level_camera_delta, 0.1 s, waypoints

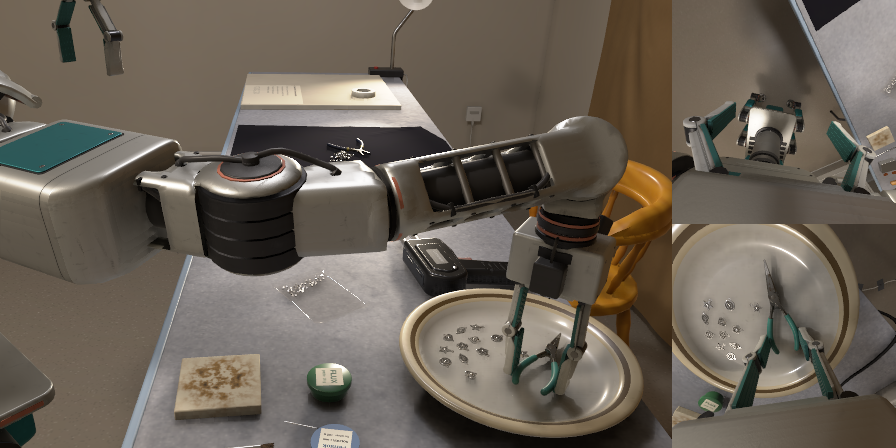R 257 465 599, 0 100 0, 83 0 -56, 49. L -413 210 1056, 0 100 0, 75 0 -66, 144. Camera 510, 1 42 91, 100 -3 0

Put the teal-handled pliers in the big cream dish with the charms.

R500509501500500500487 L500500500
